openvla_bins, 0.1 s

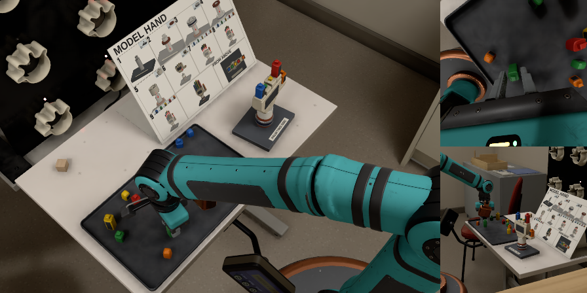R -117 188 1154, 1 59 81, -59 -65 48, 30. Camera 1089, -1 -58 -81

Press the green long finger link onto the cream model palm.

128 128 128 128 128 128 70
